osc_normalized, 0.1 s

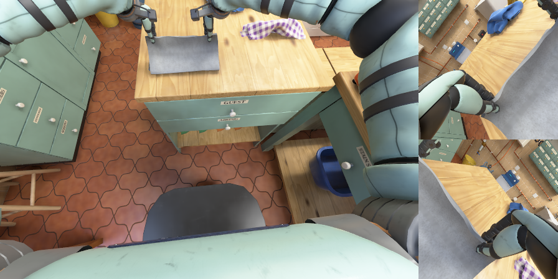R 691 -61 896, 4 1 -100, 99 17 4, 0, tips 13 31 105, 19 41 105, 2 43 107. L 691 125 896, 4 -1 -100, -99 16 -4, 0, tips 12 -33 106, 17 -43 106, 4 -45 107. Base. Head -6 54. Camera 198 -7 1221, 34 -6 -94, -10 -100 3

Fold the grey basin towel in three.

[0.034, 0.002, -0.033, 0.000, 0.036, -0.006, 1.00, 0.000, 0.000, 0.000, 0.000, 0.000, 0.000, 0.000, 0.000, 0.000, 0.034, 0.003, -0.035, -0.006, 0.034, 0.009, 1.00, 0.000, 0.000, 0.000, 0.000, 0.000, 0.000, 0.000, 0.000, 0.000, 0.000, 0.000, 0.000, 0.000, 0.000]
